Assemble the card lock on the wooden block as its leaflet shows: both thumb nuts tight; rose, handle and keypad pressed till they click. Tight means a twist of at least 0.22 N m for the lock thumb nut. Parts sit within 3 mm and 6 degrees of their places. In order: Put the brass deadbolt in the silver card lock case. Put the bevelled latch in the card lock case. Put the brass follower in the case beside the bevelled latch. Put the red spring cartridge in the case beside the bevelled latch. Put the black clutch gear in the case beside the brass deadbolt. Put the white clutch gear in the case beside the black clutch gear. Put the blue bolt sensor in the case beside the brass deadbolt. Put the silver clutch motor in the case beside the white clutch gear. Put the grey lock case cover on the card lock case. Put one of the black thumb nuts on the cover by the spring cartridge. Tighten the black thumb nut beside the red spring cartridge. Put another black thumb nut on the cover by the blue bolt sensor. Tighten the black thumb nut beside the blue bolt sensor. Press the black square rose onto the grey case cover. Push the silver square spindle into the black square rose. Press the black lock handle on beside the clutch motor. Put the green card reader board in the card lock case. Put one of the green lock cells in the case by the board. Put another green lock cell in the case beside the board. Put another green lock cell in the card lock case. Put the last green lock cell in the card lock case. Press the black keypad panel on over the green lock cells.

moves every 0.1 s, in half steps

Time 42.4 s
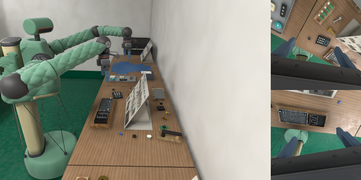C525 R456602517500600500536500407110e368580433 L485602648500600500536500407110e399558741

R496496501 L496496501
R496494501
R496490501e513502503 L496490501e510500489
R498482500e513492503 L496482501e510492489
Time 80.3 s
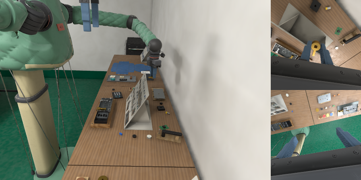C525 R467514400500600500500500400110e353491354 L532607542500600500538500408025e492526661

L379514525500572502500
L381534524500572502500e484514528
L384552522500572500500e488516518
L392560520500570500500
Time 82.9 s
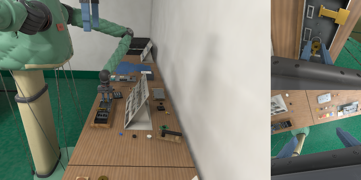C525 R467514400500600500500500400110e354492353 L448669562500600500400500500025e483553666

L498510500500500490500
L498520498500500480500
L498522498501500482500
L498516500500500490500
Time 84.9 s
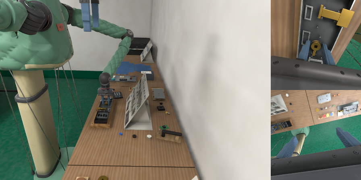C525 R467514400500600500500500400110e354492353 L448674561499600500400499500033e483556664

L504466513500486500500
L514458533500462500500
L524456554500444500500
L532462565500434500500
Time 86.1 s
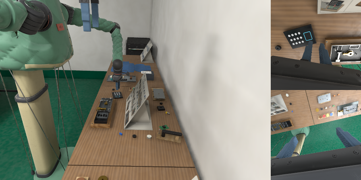C525 R467514400500600500500500400110e354492353 L470659601499600500480500402020e450546710

L538508577500432500500e450496537
L537516574500432498500
L537520574500432498500
L535522572500434500500
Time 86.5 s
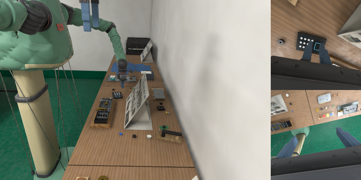C525 R467514400500600500500500400110e354492353 L479663617500600500532500405020e438546719

L537522574500432500500
L535522574500432500500
L535522572500432498500e477500512
L537522574502430498500
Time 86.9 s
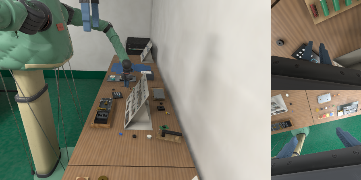C525 R467514400500600500500500400110e354491354 L487668633500600500575500434020e430546723

L535522572500434500500
L535526574500432500500
L531526563500440498500
L523524549500450498500
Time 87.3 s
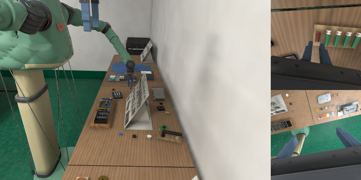C525 R467514400500600500500500400110e354491354 L495674647499600500597501477020e426548725

L516516534500468500500
L505506515500486500500
hold
hold
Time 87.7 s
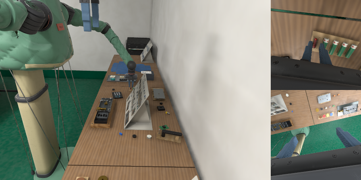C525 R467514400500600500500500400110e354491354 L496676650499600500599501488020e425549725

hold
L498498502
L498502502
L496514499e514504492
L494524499500502498500
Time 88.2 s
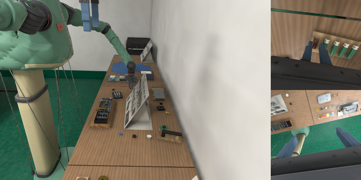C525 R467514400500600500500500400110e354491354 L496677650499600500599500487020e425549725

L494520499
hold
hold
L498498502500500500480
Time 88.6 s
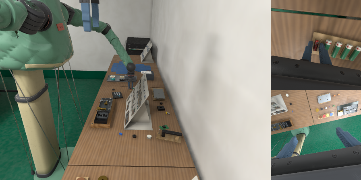C525 R467514400500600500500500400110e354491354 L495680650500600500599500487020e426550724

hold
hold
hold
hold
hold
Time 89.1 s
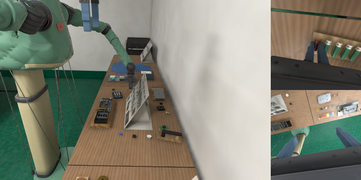C525 R467514400500600500500500400110e354491354 L495680650500600500599500487011e426550724

L500484502
L496470497500502500500
L485460475500510500500
L469460449500524500500
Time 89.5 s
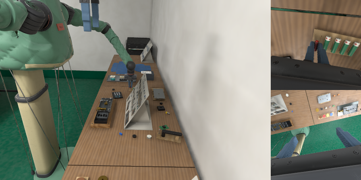C525 R467514400500600500500500400110e354491354 L494675647500600500599500483011e425548725

L455464426500540500500
L446470408500554500500
L444474400500560502500e543508476
L441478397500560502500e551512469
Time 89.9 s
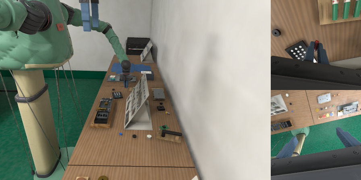C525 R467514400500600500500500400110e354491354 L483668628500600500586500448011e430549723

L440480399500560500500e554516464
L442482399500560500500e556518462
L441480397500560502500e564520453
L439480396500560502500e568524444
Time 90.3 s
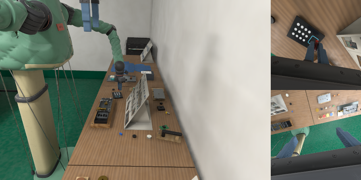C525 R467514400500600500500500400110e354492353 L471664606500600501554500416011e441552714

L442488397498560500500e572526434
L446498398498560500500
L453514405500556502500
L461526419500546502500
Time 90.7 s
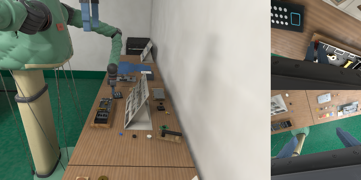C525 R467514400500600500500500400110e354492353 L459665584500600500511500401011e456559699

L473530442500526500500
L481528464
L491514486
L494502497498500500500
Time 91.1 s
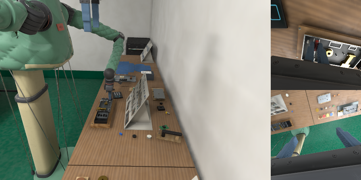C525 R467514400500600500500500400110e354492353 L455670574500600501500501400011e462566690

hold
hold
L500508502
L500518502500498500500
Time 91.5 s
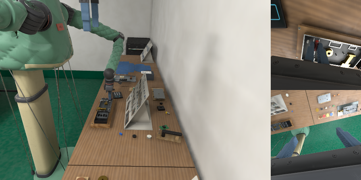C525 R467514400500600500500500400110e354492353 L455671574500600500500500400011e461566690

L500522502
L500518502
L500516502
L498512502
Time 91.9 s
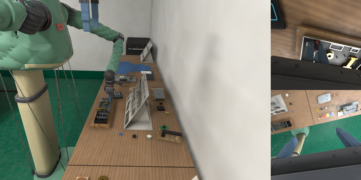C525 R467514400500600500500500400110e354492353 L455674574499600500500500400011e461567689

hold
hold
L498500502
L498490502
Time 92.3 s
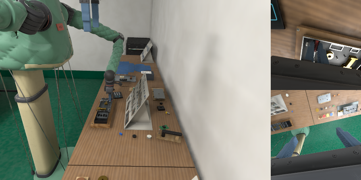C525 R467514400500600500500500400110e354492353 L455674574499600500500500400011e461567689

L498482502
L498476502
hold
hold
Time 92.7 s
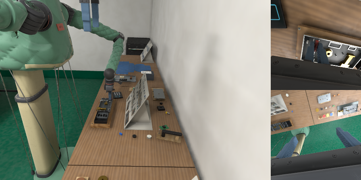C525 R467514400500600500500500400110e354492353 L455670574500600500501500400011e461566690

L498498502
hold
hold
L496508501
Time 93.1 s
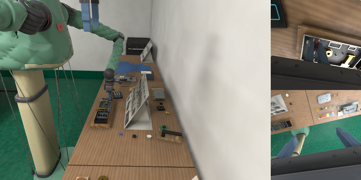C525 R467514400500600500500500400110e354492353 L455671574500600500501500400011e461566690

L494516501
L495518503
L497518504e506504491
L498510502
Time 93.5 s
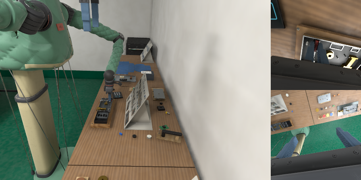C525 R467514400500600500500500400110e354491353 L455674574499600500500500400011e461567689

hold
hold
L498508502
hold
